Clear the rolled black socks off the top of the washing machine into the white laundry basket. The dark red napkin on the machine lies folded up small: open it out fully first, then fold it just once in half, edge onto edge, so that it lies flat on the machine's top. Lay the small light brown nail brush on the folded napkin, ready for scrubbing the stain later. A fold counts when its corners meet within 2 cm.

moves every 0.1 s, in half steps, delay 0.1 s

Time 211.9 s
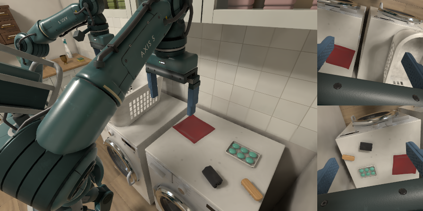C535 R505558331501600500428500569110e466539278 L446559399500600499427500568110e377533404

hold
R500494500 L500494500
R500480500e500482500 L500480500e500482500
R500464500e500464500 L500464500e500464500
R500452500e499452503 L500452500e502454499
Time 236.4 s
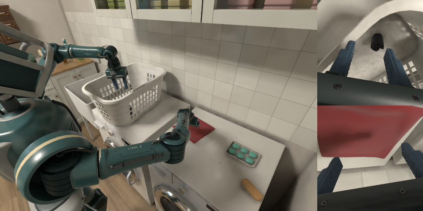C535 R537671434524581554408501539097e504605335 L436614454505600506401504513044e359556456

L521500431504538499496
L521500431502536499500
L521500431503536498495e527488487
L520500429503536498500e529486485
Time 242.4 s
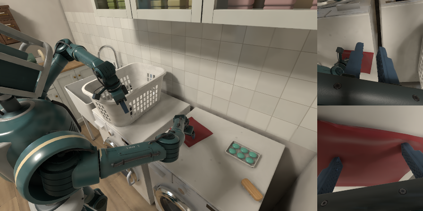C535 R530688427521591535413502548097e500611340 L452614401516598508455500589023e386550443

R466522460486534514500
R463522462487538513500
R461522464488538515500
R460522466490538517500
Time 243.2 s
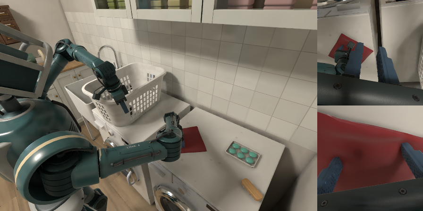C535 R516689415519598510448501585096e501608339 L452614401516598508455500589023e386550443

R453514481496538515500
R454512485496540512500
R453512488497540509500
R453510491498538508500
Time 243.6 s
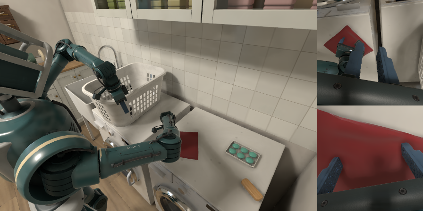C535 R508689412513599503473501596096e501609339 L452614401516598508455500589023e386550443

R457510493499538506500
R463508499499540503500
R472508505498540501500
R480508509498538501500
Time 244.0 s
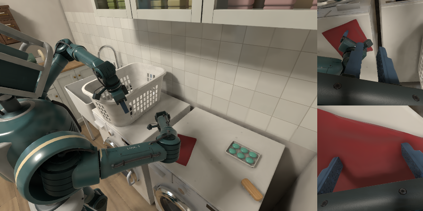C535 R500689411511599500500500600096e500611340 L452614401516598508455500589023e386550443

R488508511498536501500
R495506511500530500500
R499506510500522500500
R500506507497516499500
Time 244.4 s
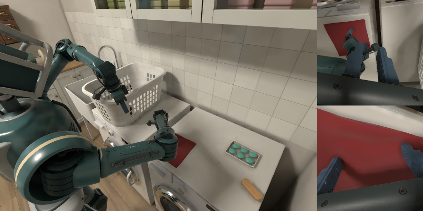C535 R498689413510599498523500597096e499612343 L452614401516598508455500589023e386550443

hold
hold
hold
R502494499
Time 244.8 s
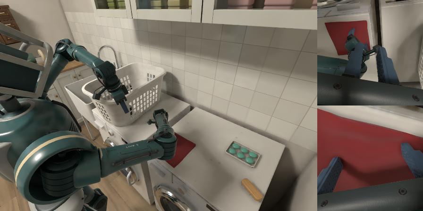C535 R498689414510599497528500596096e498612344 L452614401516598508455500589023e386550443

R502480496500500500490
R506464491500500500500
R514454481500498500486
R526454463499496498500 L505506497501502497500
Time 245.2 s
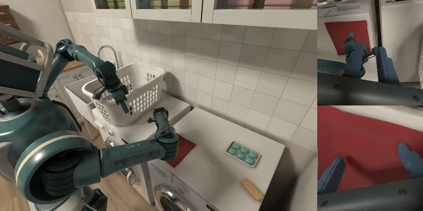C535 R498684412510599497528500596082e499611342 L452614401515598508455500589023e386550443

R536462447499492498491 L513516494501504497500
R546476428499490498500e534474429 L524532486501508494500
R553486418499490498491e532476418 L537546480503512491500
R557492413499490498500e526482413 L550560474504514485500
